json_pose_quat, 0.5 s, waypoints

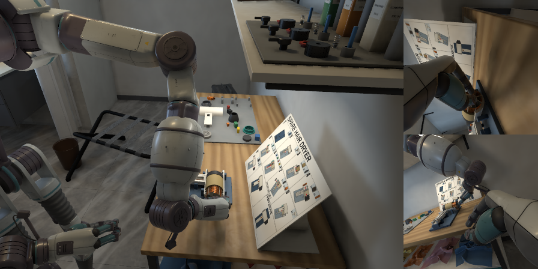R 383 3 67, 8 86 -50, 97 5 25, 6, tips 22 45 153, 30 71 155, 6 71 154. L 644 227 57, -26 80 -53, -95 -31 0, 0, tips 22 -46 153, 24 -69 155, 9 -54 92. Base. Camera 817 -338 728, -31 77 -56, 92 38 2
{"right": {"position": [0.383, 0.003, 0.067], "rotation": [0.281, -0.549, -0.669, -0.415], "gripper": 0.006, "thumb": [0.022, 0.045, 0.153], "index": [0.030, 0.071, 0.155], "middle": [0.006, 0.071, 0.154]}, "left": {"position": [0.644, 0.227, 0.057], "rotation": [0.284, -0.708, 0.516, 0.390], "gripper": 0.000, "thumb": [0.022, -0.046, 0.153], "index": [0.024, -0.069, 0.155], "middle": [0.009, -0.054, 0.092]}, "base": [0.000, 0.000, 0.000]}

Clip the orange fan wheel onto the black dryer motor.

{"right": {"position": [0.383, 0.004, 0.067], "rotation": [0.281, -0.548, -0.670, -0.415], "middle": [0.006, 0.071, 0.155]}, "left": {"position": [0.637, 0.252, 0.057], "thumb": [0.022, -0.045, 0.153], "index": [0.024, -0.071, 0.155], "middle": [0.009, -0.054, 0.093]}}
